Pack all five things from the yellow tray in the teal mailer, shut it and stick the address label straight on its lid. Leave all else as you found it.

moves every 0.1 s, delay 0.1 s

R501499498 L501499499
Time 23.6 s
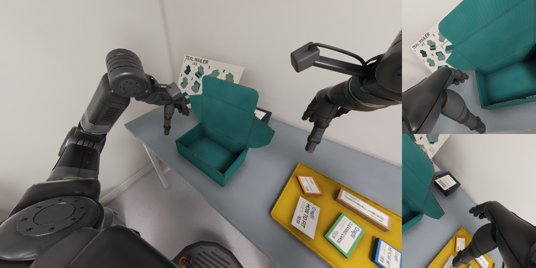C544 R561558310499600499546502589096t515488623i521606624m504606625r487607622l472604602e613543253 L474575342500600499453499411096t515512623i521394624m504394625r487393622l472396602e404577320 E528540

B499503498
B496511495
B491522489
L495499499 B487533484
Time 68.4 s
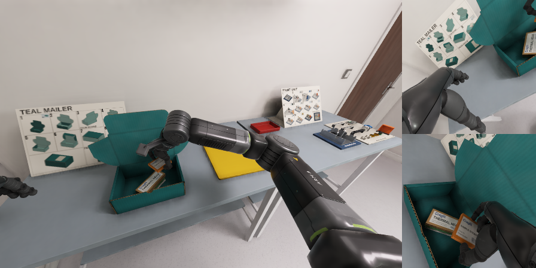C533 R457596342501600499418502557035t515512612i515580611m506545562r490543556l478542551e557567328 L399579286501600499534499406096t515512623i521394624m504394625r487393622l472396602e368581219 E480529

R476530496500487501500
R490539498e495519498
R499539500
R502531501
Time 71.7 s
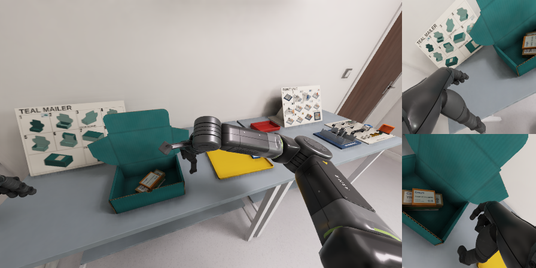C533 R490595342499600499461501592043t515507618i515586619m506544574r490541566l478540558e576566325 L399578286501600499534499406096t515512623i521394624m504394625r487393622l472396602e368581219 E480529

R559503520500531499500l500499501e532496486
R557504525500531499500e526498487
R555506531499532499500e523501488
R553505536499531500500e519500489
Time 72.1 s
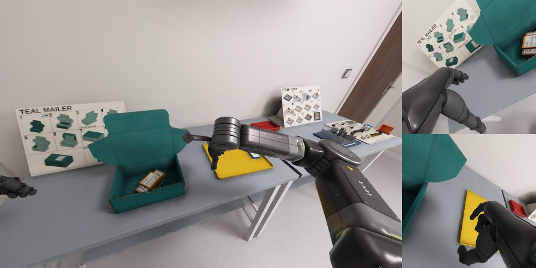C533 R510596350499600499498501600043t515507618i515586619m506544574r490541566l478539559e590566319 L398579286501600499534499406096t515512623i521394624m504394625r487393622l472396602e368581219 E480529

R552505537500531500500e515500491
R552506535500531499500e511501493
R552505534500531499500e507501495
R552505534500531499500e504500497
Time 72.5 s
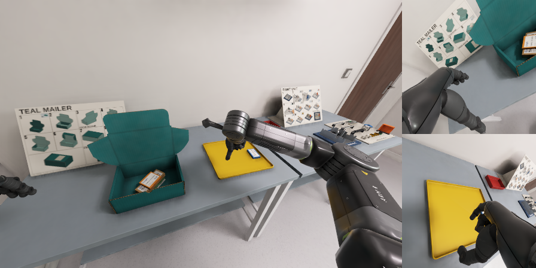C533 R534599366498600499546502589043t515507618i515586619m506544574r490541566l478539559e596566315 L399579286501600499534499406096t515512623i521394624m504394625r487393622l472396602e368581219 E480529

R552505535501531499500e502500499
R553505537501530500500
R553505538501529500500
R550506536500527500500
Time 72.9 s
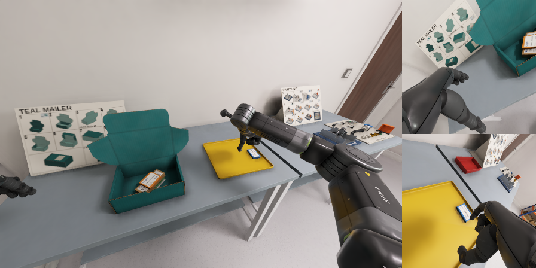C533 R554601379498600500575502566043t515507618i515586619m506544574r490541566l478539559e597566314 L399579286501600499534499406096t515512623i521394624m504394625r487393622l472396602e368581219 E480529

R543511531500527499500
R534517524501527499500
R522524516501522499500
R513527510501514499500e487507506
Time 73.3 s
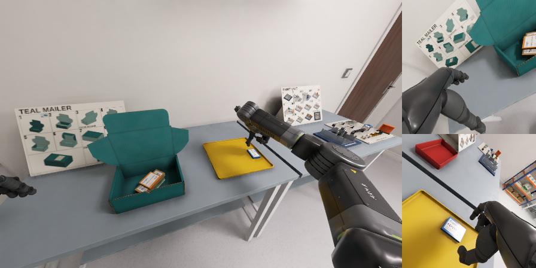C533 R573607393498600500596502528043t515507618i515586619m506544574r490541566l478539559e592567317 L398578286501600499534499406096t515512623i521394624m504394625r487393622l472396602e368581219 E480529

R506519505501506499500
R502507501501502500500
hold
hold
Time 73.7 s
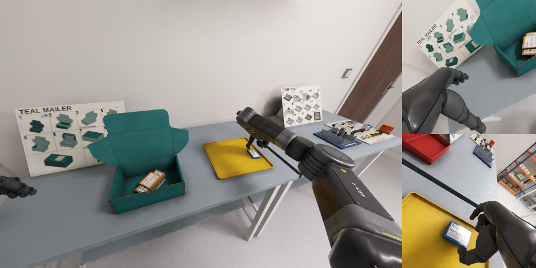C533 R576614395498600501598502519043t515507618i515586619m506544574r490541566l478539559e588570319 L399579286501600499534499406096t515512623i521394624m504394625r487393622l472396602e368581219 E480529

hold
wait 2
R499499499
hold
R499499499
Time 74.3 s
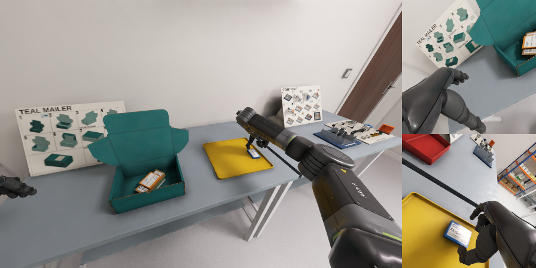C533 R576614395498600501598502520043t515507618i515586619m506544574r490541566l478539559e588570319 L398579286501600499534499406096t515512623i521394624m504394625r487393622l472396602e368581219 E480529

hold
hold
R500498499
R499502499
R497509499500499500500
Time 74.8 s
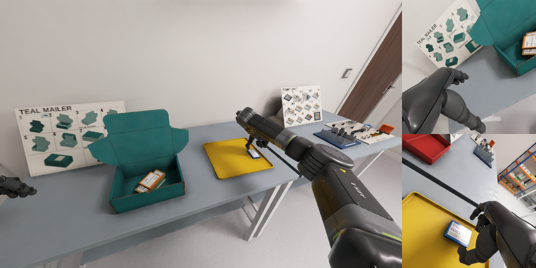C533 R575614395498600501598502520043t515507618i515586619m506544574r490541566l478539559e588570319 L398579286501600499534499406096t515512623i521394624m504394625r487393622l472396602e368581219 E480529

R495516499500498500500
R496519498
R498518498500499501500
R499514499
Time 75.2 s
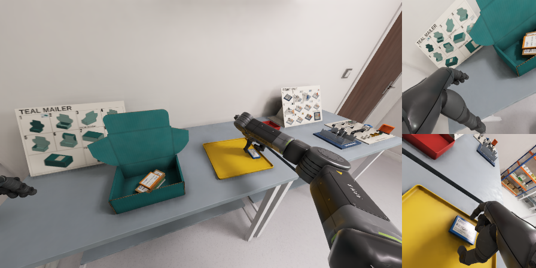C533 R574621395498600501598502521043t515507618i515586619m506544574r490541566l478539559e588572319 L398579286501600499534499406096t515512623i521394624m504394625r487393622l472396602e368581219 E480529

R500509499
hold
hold
hold
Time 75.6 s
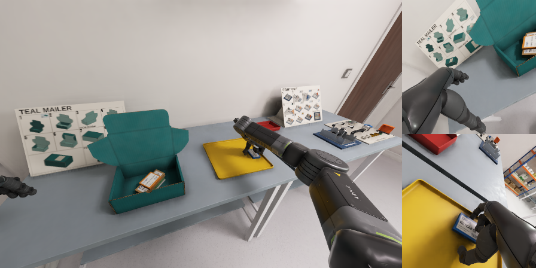C533 R574624395497600501598503522043t515507618i515586619m506544574r490541566l478539559e587574319 L399579286501600499534499406096t515512623i521394624m504394625r487393622l472396602e368581219 E480529

R500502499t500502497i500498496
R500505499t500505492i500496492
R500506499t500505492i500496492
R499504499t501505493i501496493
R499502499t501505496i501495496
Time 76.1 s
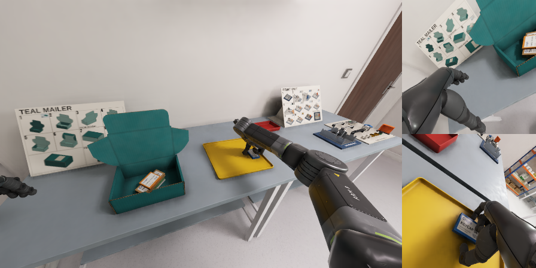C533 R573626395497600501598503522035t515512611i515581612m506544574r490541566l478539559e587575319 L398579286501600499534499406096t515512623i521394624m504394625r487393622l472396602e368581219 E480529

Rt501504497i501495498
R500500499t501505498i501496499
Rt501505499i501495499
R500499499t500501500i500498500
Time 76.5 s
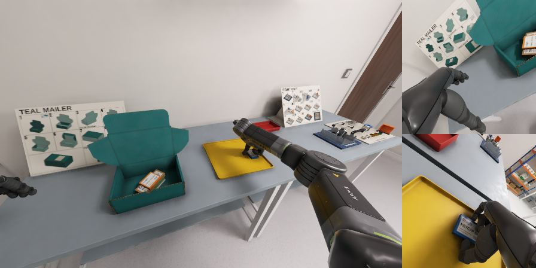C533 R573627395497600501598503522028t516517607i516576608m506544574r490541566l478539559e587575319 L399579286501600499534499406096t515512623i521394624m504394625r487393622l472396602e368581219 E480529

R500497499t500504499i500495498m500500499r500500498l501500499
R500495499t500508498i501492497m500500497r500500497l501500497
R500492499t501509498i502491497r500500497
R501488499t501509498i502490497m500500497r500500497l501500497
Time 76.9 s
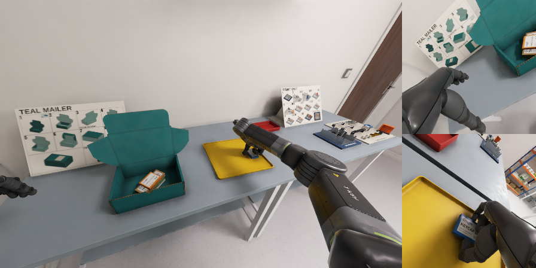C533 R573626395497600501598503522025t516519606i516574607m506544572r490541564l479539557e587575319 L398579286501600499534499406096t515512623i521394624m504394625r487393622l472396602e368581219 E480529

R501484498m500500497r500500497
R501480499t500509498m500500497r500500497l501501498
R501478500m500500497r500500497l500500498
R501477500499500500500
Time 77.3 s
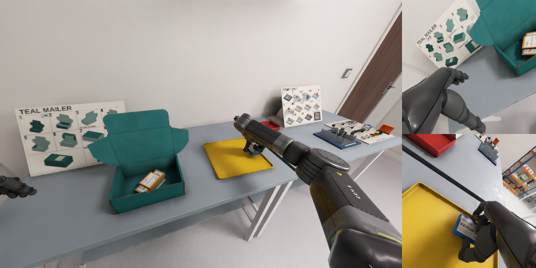C533 R573620395497600501598503522025t516520606i517574607m506544568r490540560l480539554e588573319 L399579286501600499534499406096t515512623i521394624m504394625r487393622l472396602e368581219 E480529

R501480499m500500497r500501497l500500498
R501487499
Rm500500497l500501499e501494500
Rm500501498r499501499l500501499
